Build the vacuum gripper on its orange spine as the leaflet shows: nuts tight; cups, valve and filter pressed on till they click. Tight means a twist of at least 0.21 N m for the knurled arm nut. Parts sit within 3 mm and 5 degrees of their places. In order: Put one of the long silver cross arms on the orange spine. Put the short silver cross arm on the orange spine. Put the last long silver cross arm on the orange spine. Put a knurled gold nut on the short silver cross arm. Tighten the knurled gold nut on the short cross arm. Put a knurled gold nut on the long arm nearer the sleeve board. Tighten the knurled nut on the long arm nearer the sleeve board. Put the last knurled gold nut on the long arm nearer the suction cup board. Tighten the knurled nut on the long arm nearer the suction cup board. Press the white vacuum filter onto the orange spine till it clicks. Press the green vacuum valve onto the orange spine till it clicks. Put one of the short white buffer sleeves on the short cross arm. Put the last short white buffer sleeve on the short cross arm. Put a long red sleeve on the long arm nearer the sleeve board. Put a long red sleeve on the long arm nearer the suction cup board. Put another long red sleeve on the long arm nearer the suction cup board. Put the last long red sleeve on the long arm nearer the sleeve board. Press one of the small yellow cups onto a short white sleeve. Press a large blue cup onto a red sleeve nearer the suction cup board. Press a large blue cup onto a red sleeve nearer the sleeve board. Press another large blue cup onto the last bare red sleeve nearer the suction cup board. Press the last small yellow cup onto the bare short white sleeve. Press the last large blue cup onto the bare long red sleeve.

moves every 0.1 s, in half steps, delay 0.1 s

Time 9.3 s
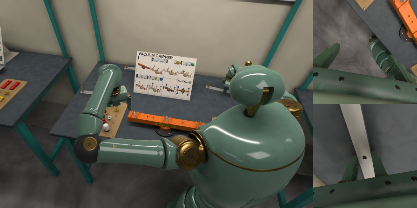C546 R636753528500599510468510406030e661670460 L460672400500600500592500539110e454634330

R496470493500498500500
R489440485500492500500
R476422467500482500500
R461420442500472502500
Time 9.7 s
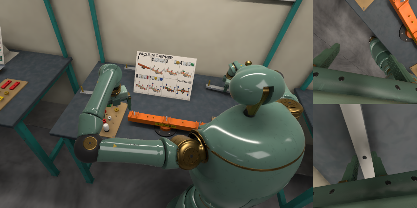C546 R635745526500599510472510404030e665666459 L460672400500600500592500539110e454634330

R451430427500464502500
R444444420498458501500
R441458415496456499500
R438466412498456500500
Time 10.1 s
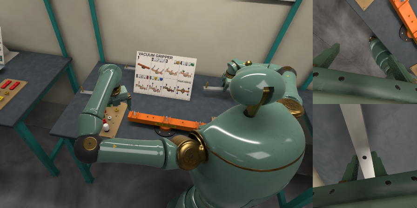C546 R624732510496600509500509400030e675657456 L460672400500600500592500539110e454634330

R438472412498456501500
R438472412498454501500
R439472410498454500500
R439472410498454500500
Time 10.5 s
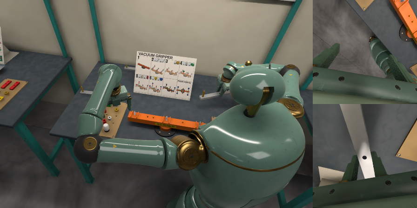C546 R611727491494600506533508406030e677653455 L460672400500600500592500539110e454634330

R439474408498454500500e474480512
R439472410498454500500e467478514
R439472410498454500500e459482516
R439474410498454500500e454484517
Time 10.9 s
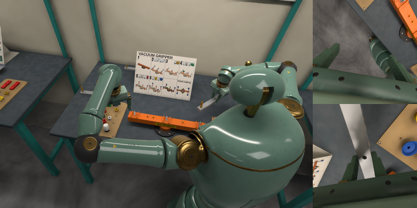C546 R598722472493600503563507423030e672649458 L460672400500600500592500539110e454634330

R439474408498454500500e448484518
R439474408498454500500e440484518
R439476408498454500500e430482517
R439482408498454500500
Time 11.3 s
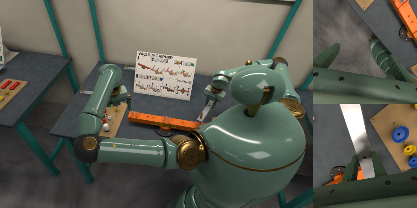C546 R585717452494600500586505448030e661646461 L460672400500600500592500539110e454633330

R444494413498456500500
R448504421498460500500
R465516445500472500500
R480522472500486500500
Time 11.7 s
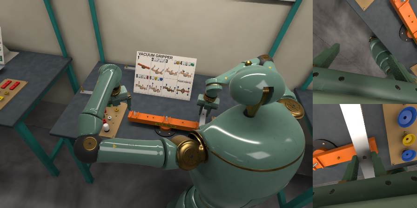C546 R574718435495600497597504477030e643645464 L460672400500600500592500539110e454634330

R493516488500494502500
hold
R502498499500500500500
hold
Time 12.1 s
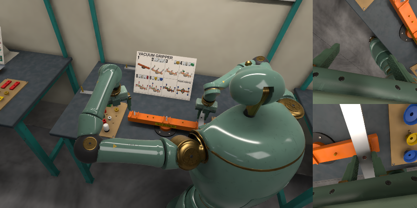C546 R572721433495600497598505481030e638647464 L460672400500600500592500539110e454634330

R500498498
R500506494499500498500
R501514490499498496500
R500518492
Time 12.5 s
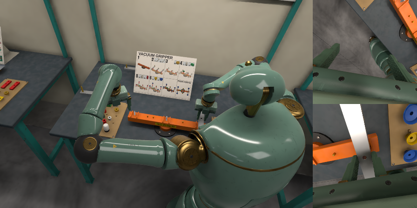C546 R572722432497600496598503481030e638647464 L460672400500600500592500539110e454634330

R499516498
R500512500
R500510500
hold
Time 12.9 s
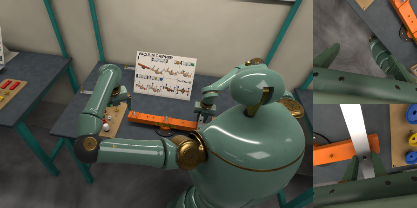C546 R572726431497600497598502482030e636650464 L460672400500600500592500539110e454634330

R502498499
hold
hold
R502508499
R502520499
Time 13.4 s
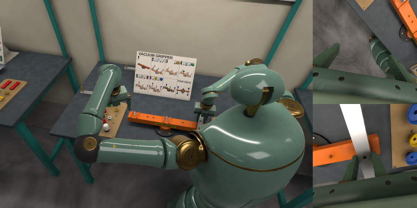C546 R572727431497600497598502482030e636651464 L460672400500600500592500539110e454634330

R502524499
R502522499
R502516499
R502508499
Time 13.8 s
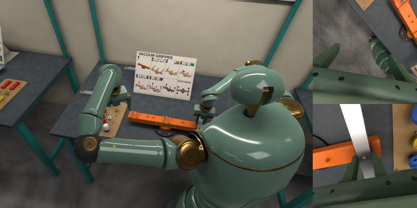C546 R572732431497600497598502482030e635654464 L460672400500600500592500539110e454634330

R502502499
R502500499
hold
hold
R502502499498500500515
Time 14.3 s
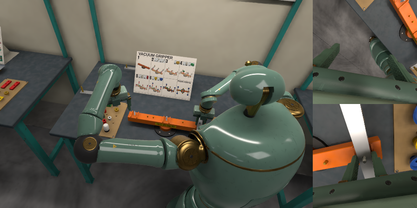C546 R572734431497600497598503482030e635655464 L460672400500600500592500539110e454634330

hold
hold
hold
hold
hold
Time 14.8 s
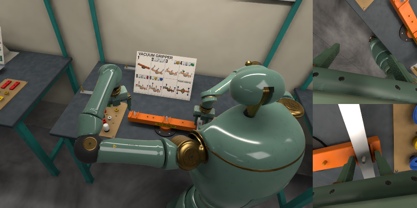C546 R572734431497600496598502482045e635655464 L460672400500600500592500539110e454634330

R513470507 L481512487500502500500
R527444517502500499500 L458528473500506500460
R548434531 L440538460500510500460
R568438542 L430544453500510500460
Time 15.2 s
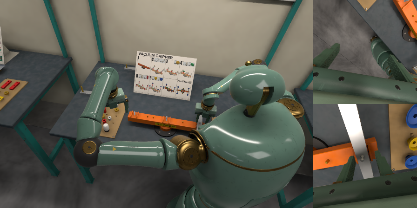C546 R575728433497600496598502482045e639651464 L456675397500600500593500537108e453637327

R582444552 L426548452500510500475
R587454555500500498500 L428548452500510502500
R589460556 L426548450499510504500
R589462556501500496500 L427548448499510504500
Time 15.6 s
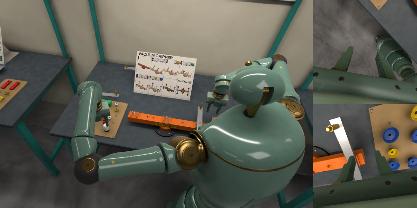C546 R591716444497600497598502482045e661642461 L440685387500600500595500530052e454647318

R590462558 L427550446501512504500
R590462558 L430552445503512505500
R590464558503500497500 L430552443502510507500
R588464558 L432550443502510509500e515534475
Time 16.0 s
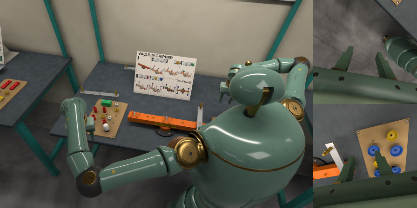C546 R610708457498600497598502482045e682639451 L424696376499600501598501522052e456654311

R588464558 L434552442502512509500e513530474
R590466558501500496500 L436554442504512509500e513522474
R590470558 L437554438505512512500e515524473
R584476553 L439552439505512514500e514528477
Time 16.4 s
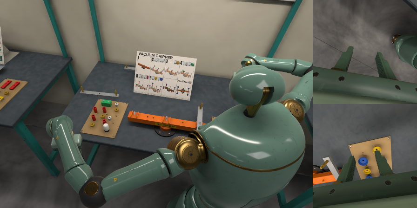C546 R629700469499600499598501482045e696640440 L409708364494600504599506514052e458660306

R564488541 L440554437505512514500e516526477
R542502527503500497500 L442554437507512514500e515532481
R523504514 L446552438507512512500
L451550442507512512500
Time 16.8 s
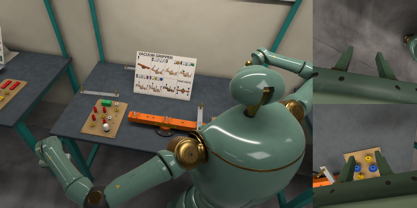C546 R643697478499600499598501482045e701643434 L397720351486599509599514506052e462665301

L463536458505508512500
L476522473504506509500
L487510486
hold
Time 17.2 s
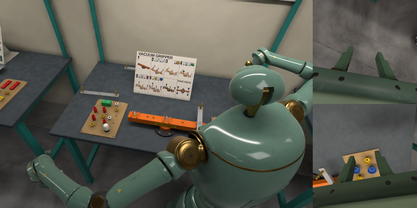C546 R644697478500600500598500482045e701643434 L388728341480597514598520499052e463669299

L500498502
hold
hold
hold
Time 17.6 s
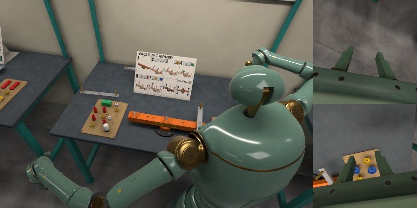C546 R644697478500600500598500482045e701643434 L388729341479597514598521499052e463669299

hold
B499502497
B498505493
B498508488
R498498500 B498511485
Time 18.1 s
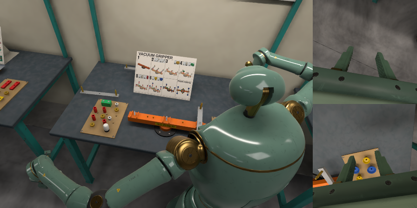C546 R645698477500600500598500481045e701643432 L387729342479597514598521498052e462669300

B497514481
B496517478
B495519474
B494522470
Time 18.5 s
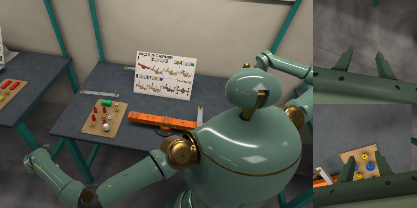C546 R647698470500600500597500475045e701643423 L381729351480597516597521492052e455669303

B494524467
B494527464
B493530460
B493531458
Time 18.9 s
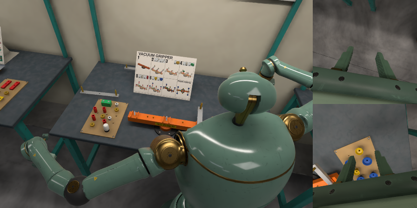C546 R650698456500600500594500465045e699643405 L373729366482597518596521482052e442669311

B493533455
B492536451
B492538448
B492540446
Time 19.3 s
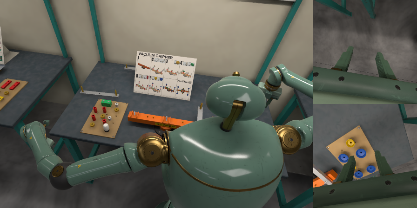C546 R651698438500600500588500452045e693643381 L365729388485597520593521468052e426669323

B491541444
B491542443
B491544441
B490546438
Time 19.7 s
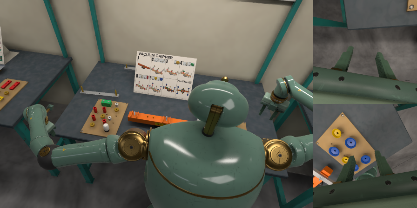C546 R650697416500600500578500438045e682643354 L359728416488597522586521453052e408669341

B490547437
B490547436
B490548434
L500500500 B490548434
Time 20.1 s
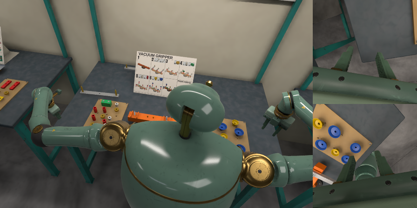C546 R644697392500600500565500424045e663643325 L359729448493597524575521437052e392669365

B490550433
B490549434
B490549434
B490549433
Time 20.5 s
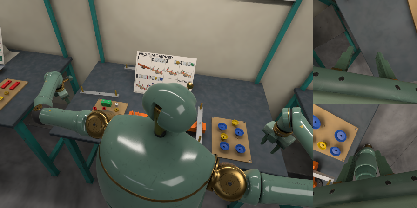C546 R631697366500600500546500411045e631643293 L365729484499597525559521422052e379669399

B490550432
B490549435
B490549435
B490547436
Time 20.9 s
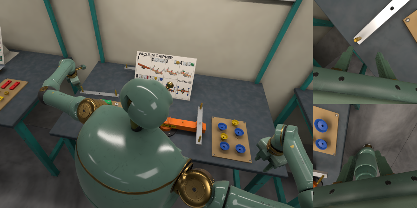C546 R617697348500600500529500404045e608643278 L377729512503597525544521413052e375669422

B490546437
B490546437
B491545439
B491544442
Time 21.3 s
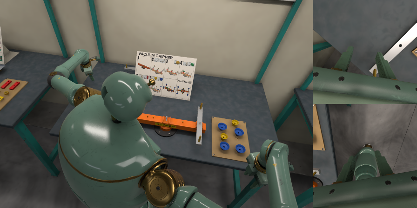C546 R599697331500600500511500401045e576643265 L394729538508597524527521406052e376669451

B491543442
B492540446
R500500498 B492538449
B492537450
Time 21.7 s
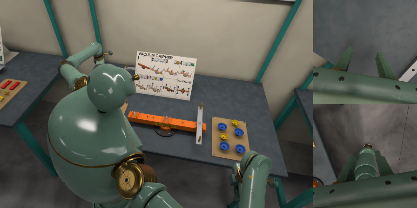C546 R580697320500600500494500400045e546643259 L413729559512597522511521403052e380669476

B492534453
B492533455
B493531459
B494528462
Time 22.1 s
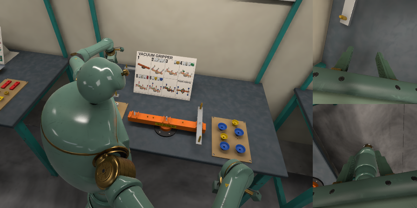C546 R563697313500600500480500402045e520643257 L432729573515597520497521402052e388669496

B494525465
B494522469
B495520472
B496518476
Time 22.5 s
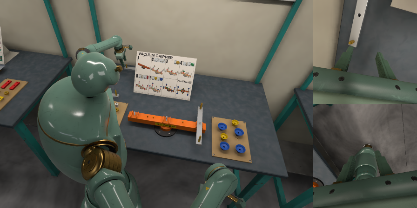C546 R551697310500600500470500405045e501643258 L446729581517597519487521403052e395669510

B496516480
B497512484
B498509487
B498507490
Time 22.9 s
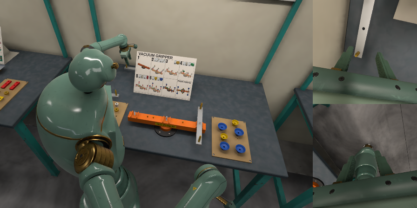C546 R543697309500600500464500407045e490643260 L455729586518597518481521404052e400669518

B499504495
hold
hold
hold
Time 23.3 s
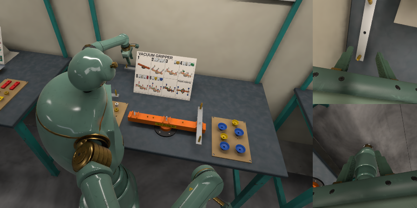C546 R542697308500600500463500407045e487643261 L457729587518597518480521404052e401669520

hold
hold
L519514507498498501500e527472515
L536530513495496503500e559440528
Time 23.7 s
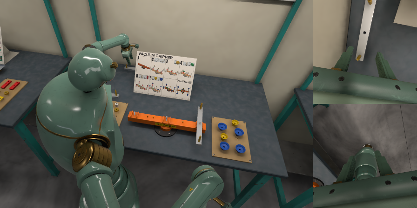C546 R542697308500600500463500407045e487643261 L457729586518597517480521404052e401669520

L535536515495496503500e575430528
L527538515496496501500
L524540512
L521540507500498500500
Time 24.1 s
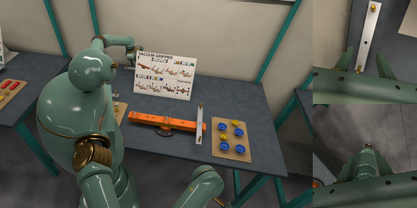C546 R542697308500600500463500407045e487643261 L465738589516598514483516403052e417656526

L511534505
L503520503500500500500
L500506500
hold
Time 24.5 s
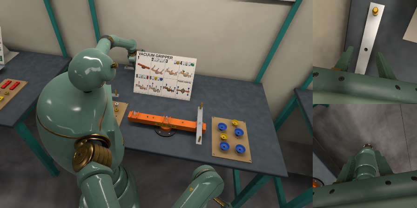C546 R542697308500600500463500407045e487643261 L467744590515598513483516403052e428656526

L498500500
hold
hold
hold
hold
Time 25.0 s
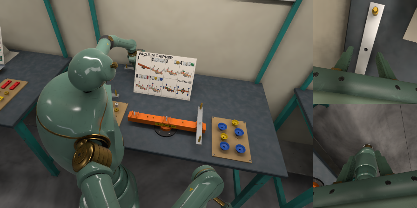C546 R542697308500600500463500407045e487643261 L467744590516598513483516403052e428656526

L500518500e509514498
L500536500e519528499
L498538500
L500524500
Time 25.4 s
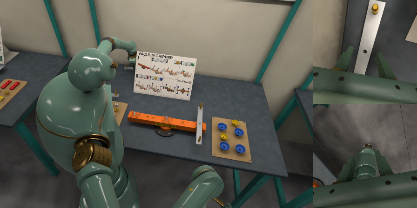C546 R542697308500600500463500407045e487643261 L467749590515598513483516403052e430659526

L498510500
hold
L500500498498500500500
hold
